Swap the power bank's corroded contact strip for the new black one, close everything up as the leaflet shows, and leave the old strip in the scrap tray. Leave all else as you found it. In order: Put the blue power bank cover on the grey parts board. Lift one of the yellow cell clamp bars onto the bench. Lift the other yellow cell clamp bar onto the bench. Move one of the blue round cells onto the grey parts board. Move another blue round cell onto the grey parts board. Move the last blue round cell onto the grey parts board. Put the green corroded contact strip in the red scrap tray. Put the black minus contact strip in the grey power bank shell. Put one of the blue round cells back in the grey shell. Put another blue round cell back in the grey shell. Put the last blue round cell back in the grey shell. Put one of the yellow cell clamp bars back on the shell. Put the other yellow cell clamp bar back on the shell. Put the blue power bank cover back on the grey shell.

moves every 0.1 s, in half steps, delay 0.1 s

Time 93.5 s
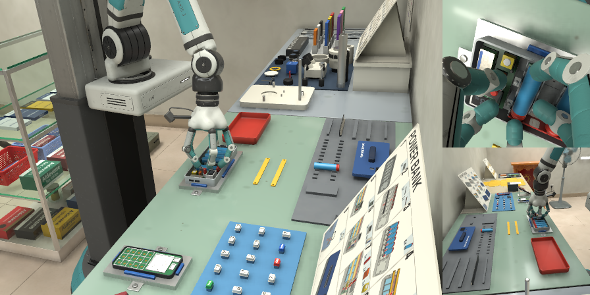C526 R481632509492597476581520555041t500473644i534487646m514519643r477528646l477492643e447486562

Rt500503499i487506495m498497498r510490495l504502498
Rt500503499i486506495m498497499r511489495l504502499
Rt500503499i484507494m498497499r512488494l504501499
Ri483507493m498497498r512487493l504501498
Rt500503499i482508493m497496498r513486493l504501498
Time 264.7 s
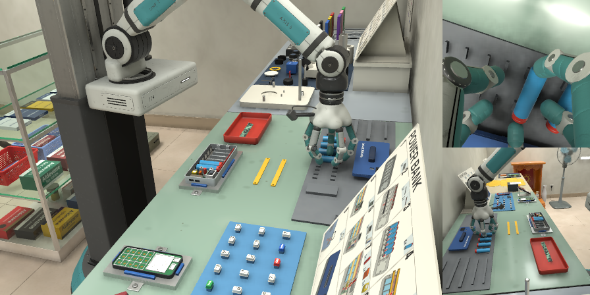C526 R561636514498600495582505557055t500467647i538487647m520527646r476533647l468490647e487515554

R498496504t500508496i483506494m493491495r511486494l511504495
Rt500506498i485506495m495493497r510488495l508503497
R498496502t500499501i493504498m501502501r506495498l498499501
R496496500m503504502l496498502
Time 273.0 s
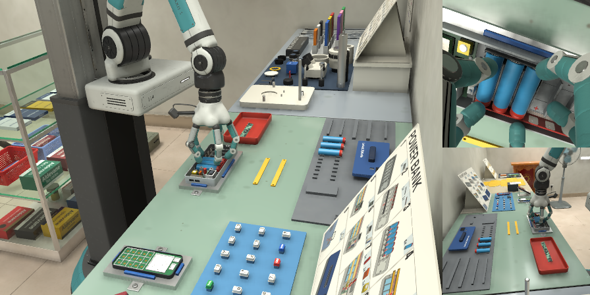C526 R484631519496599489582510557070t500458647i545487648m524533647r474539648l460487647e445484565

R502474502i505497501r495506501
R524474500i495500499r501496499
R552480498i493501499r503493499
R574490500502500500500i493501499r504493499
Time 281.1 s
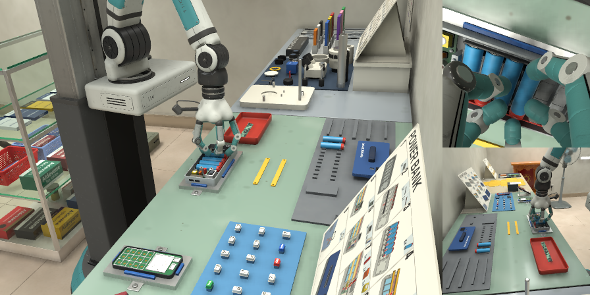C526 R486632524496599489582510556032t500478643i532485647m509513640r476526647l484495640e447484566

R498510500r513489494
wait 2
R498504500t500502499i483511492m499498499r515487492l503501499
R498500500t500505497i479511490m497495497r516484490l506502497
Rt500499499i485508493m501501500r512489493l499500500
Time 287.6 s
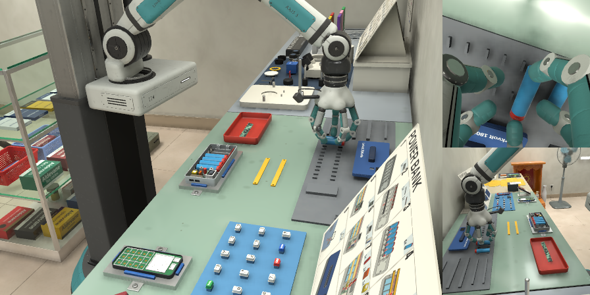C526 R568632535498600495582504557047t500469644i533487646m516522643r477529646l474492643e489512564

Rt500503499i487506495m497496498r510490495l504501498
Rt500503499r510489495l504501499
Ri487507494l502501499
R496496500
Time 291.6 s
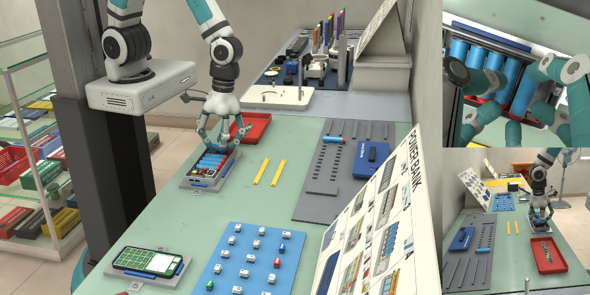C526 R488629529483598493580517557042t500473643i532486646m513519642r476528646l478493641e449485568

R502508498497500492500
R498510500495500486500
R494510501493500483500
R494510501493500483500
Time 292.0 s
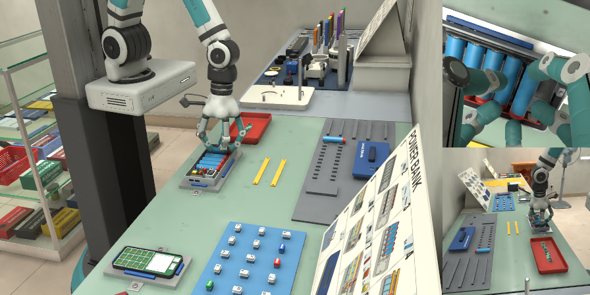C526 R488631529493599489582512557040t500473643i534485646m513519642r477526646l478493641e448484568

R494510501
R496512500
R498512500i486509495
R498510500
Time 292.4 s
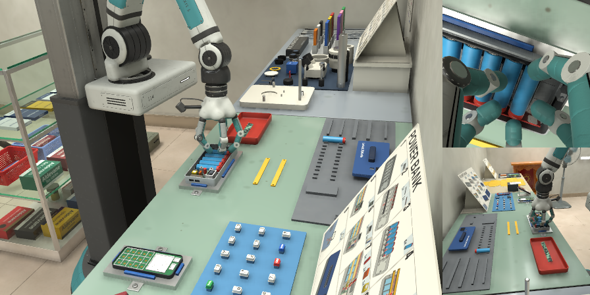C526 R488633530496599488582510557041t500473643i533485646m513519642r477527646l478493641e447484568

R498508500
R498508498
R498508498500500500500
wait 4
R498504498t500503498i482511492m497496498r513488493l504501498
R498500500t500507496i476512489m494491495r516483490l510503495
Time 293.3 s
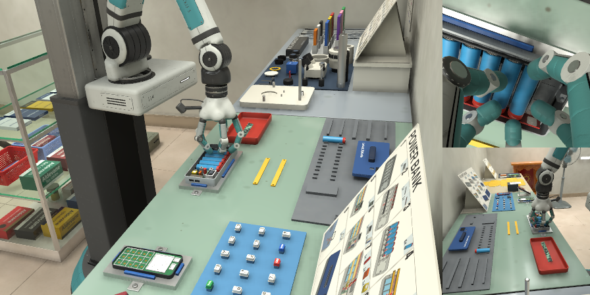C526 R488633530496599489582510557040t500473643i533485646m513518641r477526646l478493641e447484568

Rt500502498i482509492m498497498r513488493l503501498
Rt500491503i495505498m507510504r505499498l489496504
Rt500482506i505502501m514519508r500506501l478493508
Rt500484505i506502501m513518507r499508501l480493507
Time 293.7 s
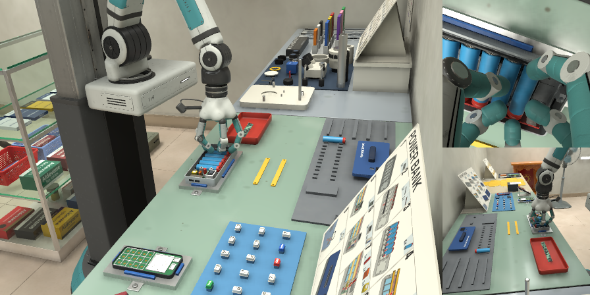C526 R488633530496599488582510557041t500472643i533484646m513518641r476526645l478493641e447484568

Ri507502501r499508502l487496504
R498500500i508503501r498509501
Ri508503501r497509502
Ri508502501m502503501
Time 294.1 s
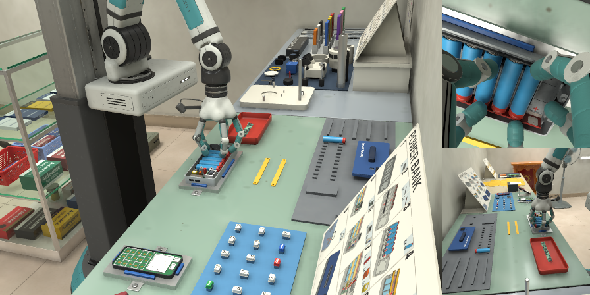C526 R488632529496599488582510557062t500459646i536488646m523531646r478530646l462488647e447484568

Rr496508502
Ri507499501m502503501
Rr495508502
Rm503503500r495508502
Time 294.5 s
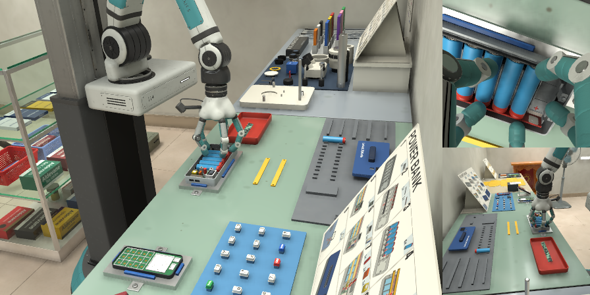C526 R488632529496599488582510557063t500459646i539489646m523532646r478532646l461488647e447484568

Ri506498501
R498502502t500499501i507497502m503505501r493510503l499499500
R498498502t500499500m503505501
R498490502i507496502m503505501r493510502
R498480502m503504501r493509502l499500500
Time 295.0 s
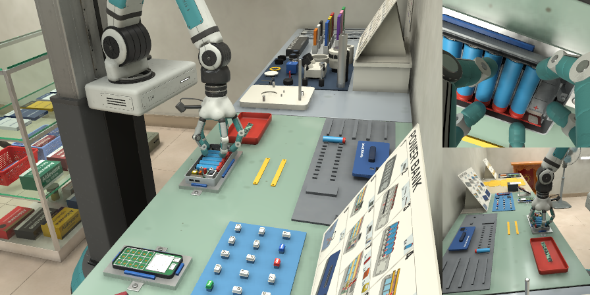C526 R488632530496599488582510556068t500458647i541488647m524534647r476534647l461487647e446483569

R502470502500498500500i501498500m501501500r496505500
R523472508502496500500i496500499m499498500r502496499
R550480516502492500500i495501499r504493499
R572490518502486502500
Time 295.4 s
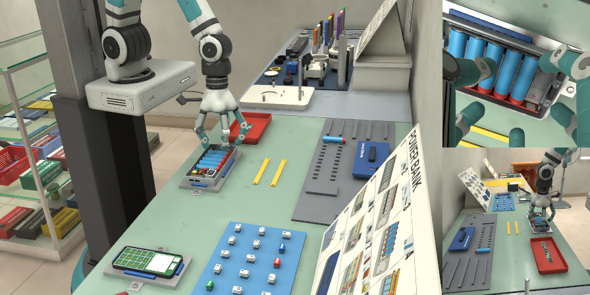C526 R494626532497599489580510559072t500458646i542486647m526535647r473538647l460487647e444482572

R586498517502482502500r502496499
R596500518502482500500
R598500520504482500500
R596498520504480500500
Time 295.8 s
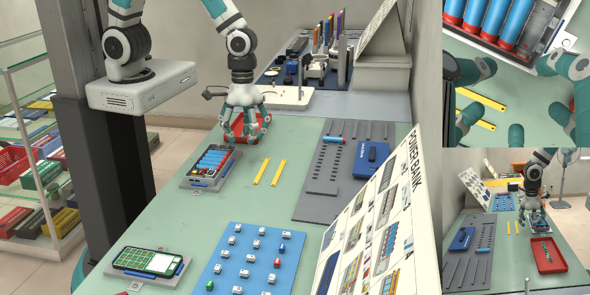C526 R514626536496599490571510570069t500458646i541486647m525535647r475534646l460487647e456487571

R594498520504480500500
R590498520502482498500
R588500519502482498500
R586500519504480500500
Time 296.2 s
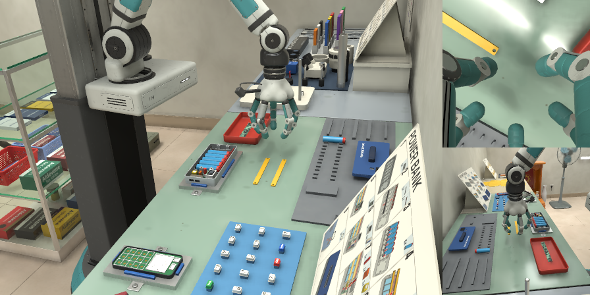C526 R533626540497600491561509579068t500458646i541486647m525535647r475534646l460487647e468492570

R588498517504480500500
R590496518504482500500
R590496520502482500500
R588496521502482498500
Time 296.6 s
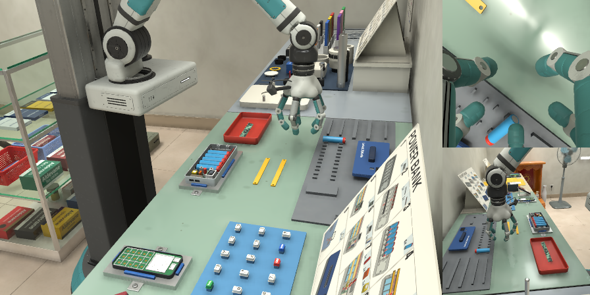C526 R556625546497600493547507588068t500458646i541486647m525535647r475534646l460487647e480501571

R580498517502482498500
R565504515502484500500
R551512514502488500500
R533522509502492498500
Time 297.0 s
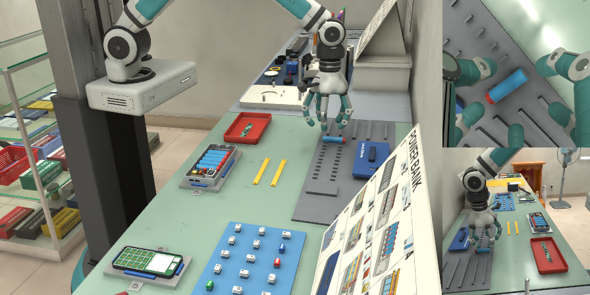C526 R572627550497600494536506593068t500458646i541487647m525535647r475534646l460487647e489510571

R514528503502494498500
R502518500
hold
hold
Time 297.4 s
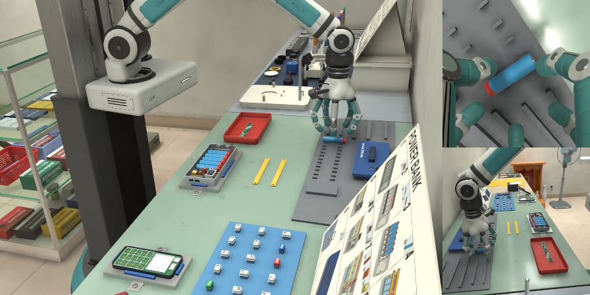C526 R574631550498600495534505594068t500458646i541487647m525535647r475534646l460487647e491513571

R498496498500498500500
R498498498
hold
hold
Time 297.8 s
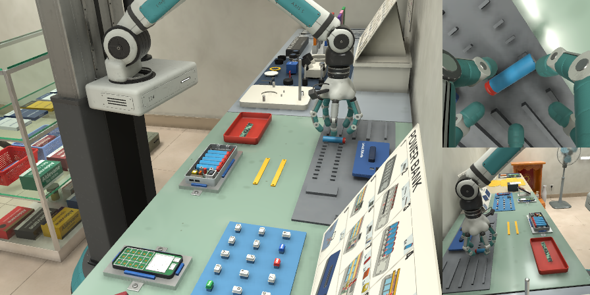C526 R574631550498600495533505594068t500458646i541487647m525535647r475534646l460487647e491513571

hold
R500508500
R500520500
R500518500
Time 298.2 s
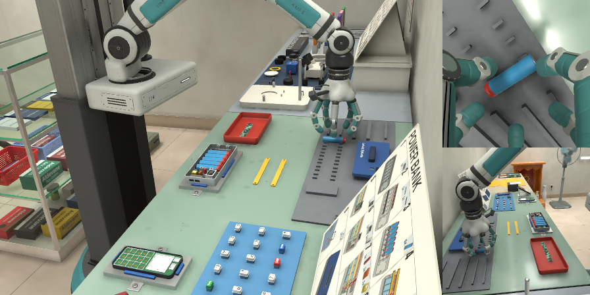C526 R574634550498600495533505594068t500458646i541487647m525535647r475534646l460487647e492514571

R498510500t500501500i498501500m499498500r501499500l502501500
Rt500505500i495502500m496495500r503496500l505502500
R496498498t500508500i492503500m495493500r505493500l509503500
R496498496t500511500i490504500m493491500r506491500l511503500
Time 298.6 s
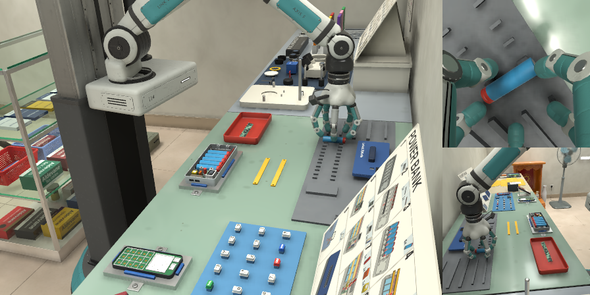C526 R574635550498600495533505594057t500464646i536489647m522530647r478530646l465489647e493515571

R496498496t500505500i495502499m499499499r503496500l504501499
Rt500504499i492502498m496494498r504495499l507502498
R496500498t500505498i487503495m494492496r505493497l512503495
R496500496t500506497i486503495m493490496r506492496l514503495
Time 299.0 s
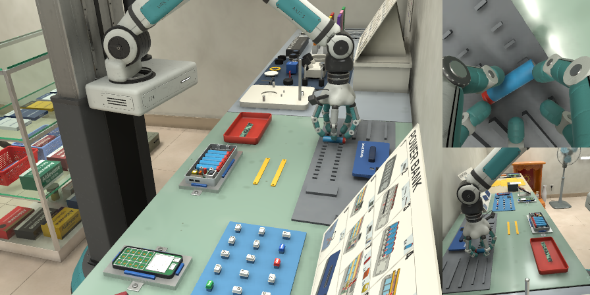C526 R574635550498600495533505594040t500471645i535491647m516522645r483523645l466491647e493514571

R496500496i485503494m494492496l515503494
R496498496t500503498i483503494r503496497l516503494
R496496498t500503499i482503493m497496498r503497498l518503493
R498494500r502497498
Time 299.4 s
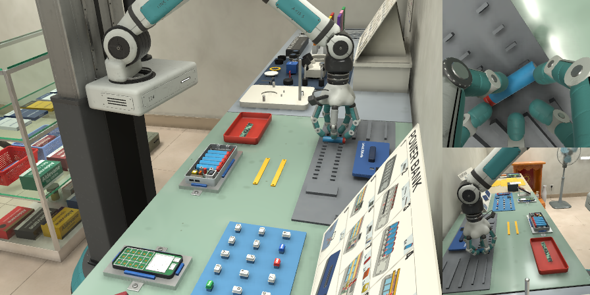C526 R573635549498600495533505594029t500475643i535492647m512516642r487518642l465493647e492514570

R498490500
R498482500r501499500
R498478498
R498484498
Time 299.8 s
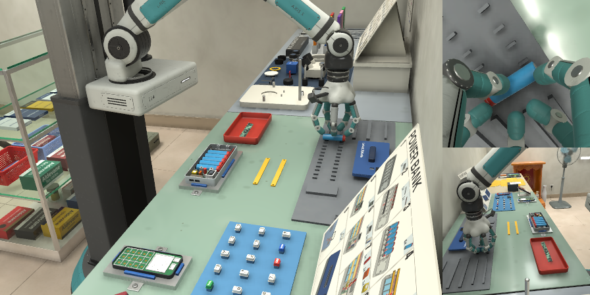C526 R573632549498600495533505594025t500476643i535492647m511515641r488516641l465493647e491513571

hold
hold
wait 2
R480476498
R459456495500500502500
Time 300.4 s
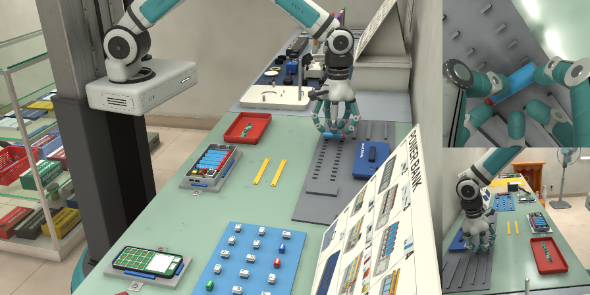C526 R572630549498600495533505594025t500476643i535492647m511515641r489516641l465493647e490511571

R433462494500500504500
R411486493501500506500
R401494490501500506500
R399496487501500506500
